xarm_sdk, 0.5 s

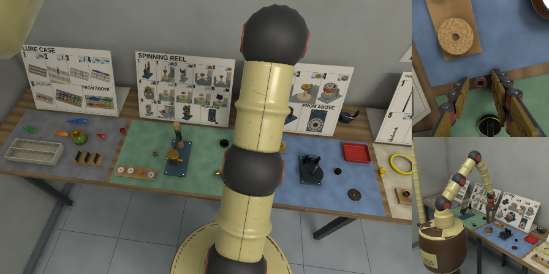R 511 -179 21, 0 0 -100, -88 47 0, 38. Base. Camera -11 55 932, 54 -7 -84, -17 -99 -2
arm.set_servo_cartesian([510.7, -179.4, 20.9, -179.9, 0.2, -118.0])
arm.set_gripper_position(242)
base.move(0.0, 0.0, 0.0)

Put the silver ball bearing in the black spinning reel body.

arm.set_servo_cartesian([510.7, -179.4, 20.5, -179.8, 0.2, -117.9])
arm.set_gripper_position(69)
